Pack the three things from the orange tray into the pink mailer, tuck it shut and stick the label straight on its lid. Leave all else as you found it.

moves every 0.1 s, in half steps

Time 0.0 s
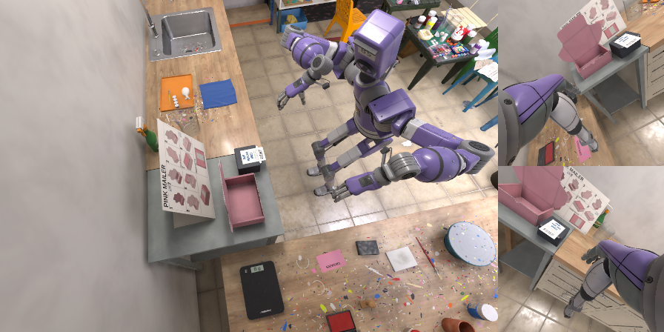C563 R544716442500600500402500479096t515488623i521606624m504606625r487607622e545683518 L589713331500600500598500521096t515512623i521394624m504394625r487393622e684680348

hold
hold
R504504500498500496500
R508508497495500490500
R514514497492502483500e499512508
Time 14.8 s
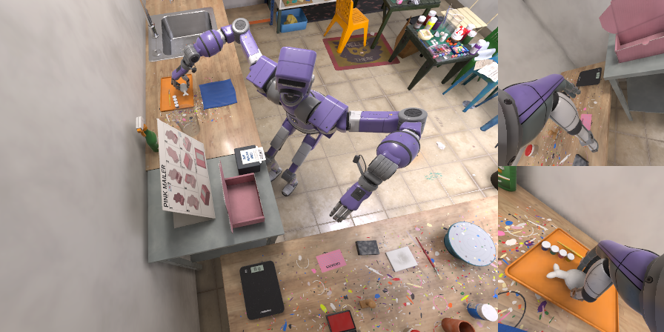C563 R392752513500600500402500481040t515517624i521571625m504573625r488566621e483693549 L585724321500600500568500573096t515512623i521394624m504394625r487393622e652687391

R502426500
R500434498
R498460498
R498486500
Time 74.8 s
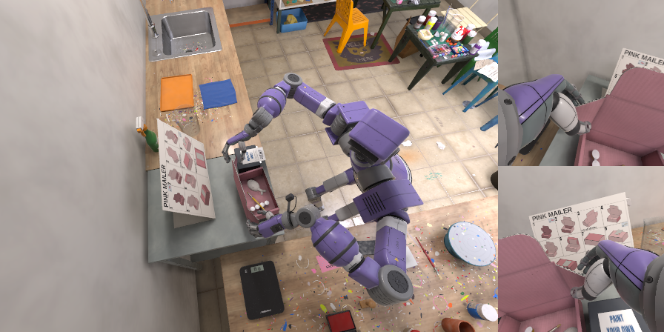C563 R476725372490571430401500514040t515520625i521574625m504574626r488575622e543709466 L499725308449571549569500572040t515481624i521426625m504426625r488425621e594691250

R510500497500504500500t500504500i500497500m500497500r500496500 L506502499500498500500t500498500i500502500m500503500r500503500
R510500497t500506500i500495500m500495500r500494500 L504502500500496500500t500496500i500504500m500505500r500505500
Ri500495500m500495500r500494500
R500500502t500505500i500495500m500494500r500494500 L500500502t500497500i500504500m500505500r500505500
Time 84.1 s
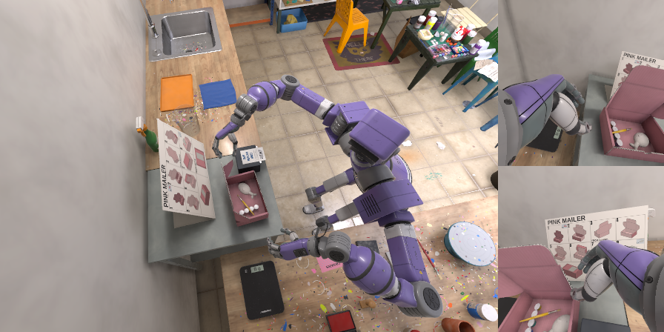C563 R468714374511573433401501485043t515518624i521575625m504576625r488576622e538707459 L519717289459572555581501559043t515482624i521424625m504424625r487424622e621706241

R466496498502442502500
R475510489504442504500
R482524482504444504500
R488530481504454504500
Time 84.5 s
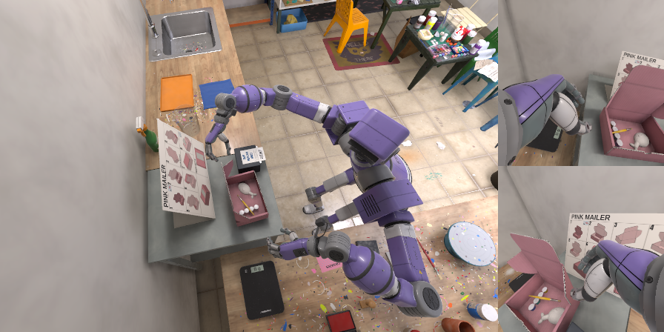C563 R464716372535575444415500447043t515518624i521575625m504576625r488576622e529708443 L518717290459572555581501559043t515482624i521424625m504424625r487424622e621706241

R492526485502466504500
R495514492502482502500
hold
hold
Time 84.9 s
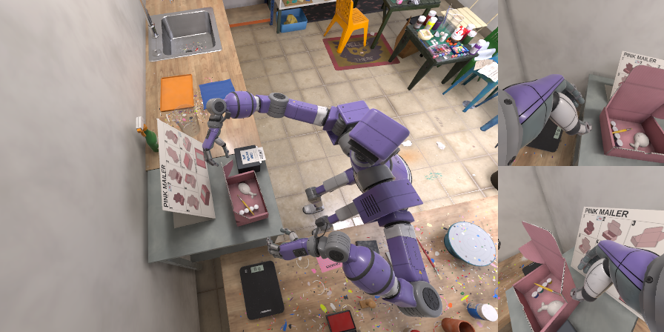C563 R463719370543576451425500434043t515518624i521575625m504576625r488576622e525707434 L518717289459572555581501559043t515482624i521424625m504424625r487424622e621706241

R500500502
hold
L500500498
L501498494
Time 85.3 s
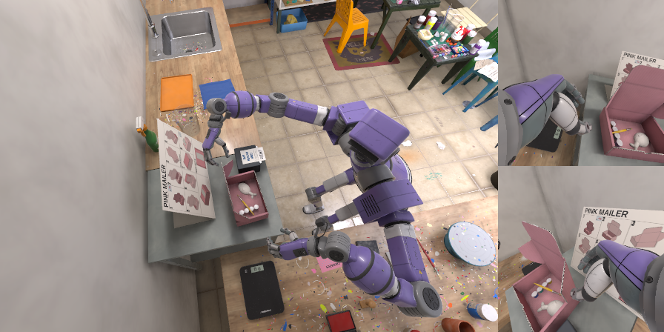C563 R463719370543576451425500434043t515518624i521575625m504576625r488576622e525707434 L518717289459572555581501559043t515482624i521424625m504424625r487424622e621706241

L503498488498498498500
L504498481496496498500
L503498474496496498500e512494501
L507498467496496496500e518492500
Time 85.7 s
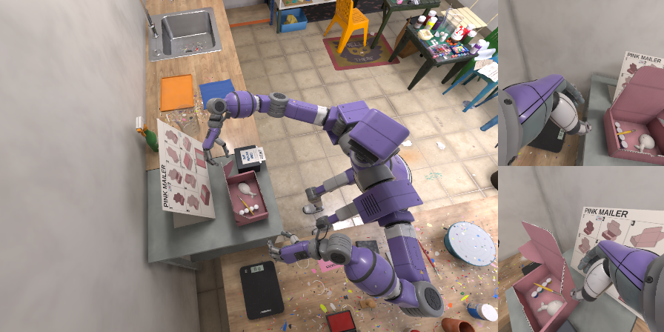C563 R463719371543576451425500434043t515518624i521575625m504576625r488576622e525707434 L519717286459574553580501560043t515482624i521424625m504424625r487424622e622705241

L508496459496494496500e520494500
L511498455494492497500e524498499
L513498450494492497500e524496501
L516498446494492497500e524500501
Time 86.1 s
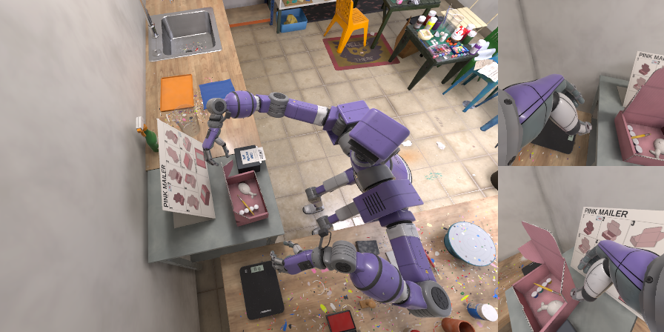C563 R463719370543576451424500434043t515518624i521575625m504576625r488576622e525707434 L521716276458577548577502564043t515482624i521424625m504424625r487424622e627704241

L518496442495492494500e526502501
L522498439497492494500e528506501
L526500439500494496500e530510503
L528504439500494496500e531514505
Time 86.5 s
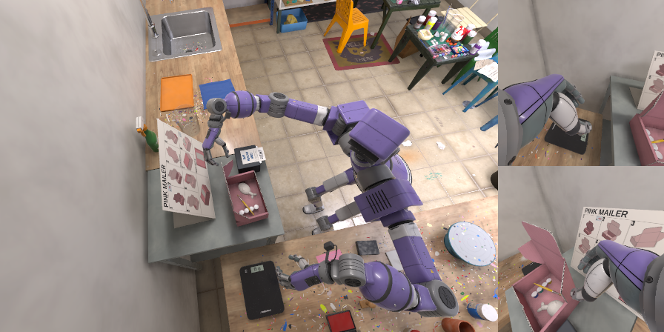C563 R463719371543576451424500434043t515518624i521575625m504576625r488576622e525707434 L526716264458579545573500568043t515482624i521424625m504424625r487424622e633705241

L530506439501494494500e526516503
L528508443e522522502
L529512447504498496500
L527516453508500495500
